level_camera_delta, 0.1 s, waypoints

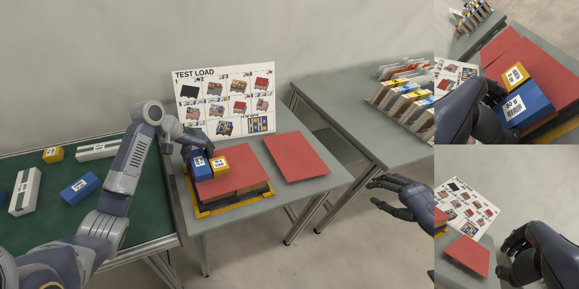R 406 471 270, -22 71 67, -22 -71 67, 23, tips 15 28 125, 21 65 126, 4 65 125, -12 66 121, -28 67 110. L -65 534 437, 0 100 0, -95 0 -30, 49, tips 15 -15 124, 21 -79 125, 4 -80 125, -13 -79 122, -27 -77 109. Base. Camera 643, 0 73 69, 100 0 0

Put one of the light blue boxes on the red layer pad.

R500500500501498500499t500499500i500501500m500499500r500500500l500499500 L501501500500500500503t500502500i500498500m500498500r500497500l500498500 B501500500
